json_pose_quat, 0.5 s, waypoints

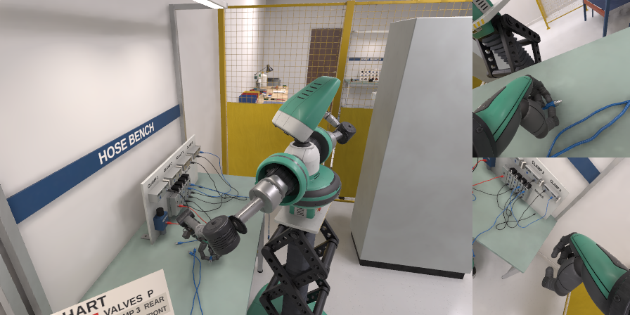R 288 -481 384, 0 0 -100, 91 42 0, 11, tips 17 29 107, 18 65 108, 7 44 74, -10 41 66, -22 39 59. L 263 344 17, -11 18 -98, 85 53 0, 0, tips 18 -35 105, 19 -56 107, 6 -43 73, -10 -41 64, -21 -39 58. Base. Camera -275 1049 886, 46 -79 -40, -87 -50 -1
{"right": {"position": [0.288, -0.481, 0.384], "rotation": [0.000, -0.538, -0.843, -0.001], "gripper": 0.011, "thumb": [0.017, 0.029, 0.107], "index": [0.018, 0.065, 0.108], "middle": [0.007, 0.044, 0.074], "ring": [-0.010, 0.041, 0.066], "little": [-0.022, 0.039, 0.059]}, "left": {"position": [0.263, 0.344, 0.017], "rotation": [0.092, -0.483, -0.869, -0.052], "gripper": 0.000, "thumb": [0.018, -0.035, 0.105], "index": [0.019, -0.056, 0.107], "middle": [0.006, -0.043, 0.073], "ring": [-0.010, -0.041, 0.064], "little": [-0.021, -0.039, 0.058]}, "base": [0.000, 0.000, 0.000]}

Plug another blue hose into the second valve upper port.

{"right": {"position": [0.288, -0.482, 0.384], "gripper": 0.010, "thumb": [0.017, 0.028, 0.107], "middle": [0.006, 0.044, 0.074], "ring": [-0.010, 0.040, 0.065], "little": [-0.021, 0.039, 0.058]}, "left": {"position": [0.264, 0.345, 0.056], "rotation": [0.093, -0.483, -0.869, -0.052], "thumb": [0.019, -0.046, 0.100], "index": [0.021, -0.044, 0.101], "middle": [0.007, -0.043, 0.067], "ring": [-0.010, -0.041, 0.059], "little": [-0.021, -0.040, 0.054]}}
